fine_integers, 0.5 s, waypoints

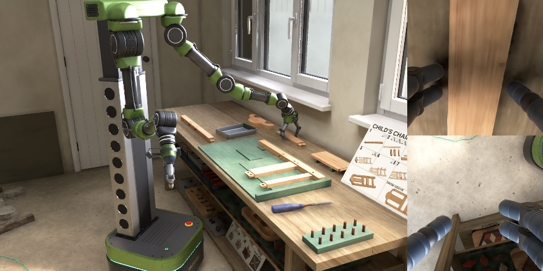R 400 -466 133, 0 0 -100, -55 84 0, 46, tips 0 -32 145, 12 31 147, -12 31 147. L 643 554 10, 0 0 -100, 72 70 0, 62, tips 0 40 145, 12 -38 147, -12 -39 146. Base. Camera 1091 -1638 774, -40 86 -32, 91 41 -3
39950,-46635,13342,-8979,30079,68,4572,0,-3190,14533,1152,3099,14701,-1152,3086,14680,64342,55370,1019,-12219,-28912,8,6192,0,4025,14535,1152,-3843,14677,-1151,-3911,14616,0,0,0

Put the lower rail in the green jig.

39945,-46655,13331,-8978,30077,82,4569,0,-3217,14537,1151,3110,14695,-1152,3097,14673,64401,55378,835,-12225,-28924,-10,5287,0,3525,14536,1151,-3343,14677,-1152,-3411,14616,-3,2,-3
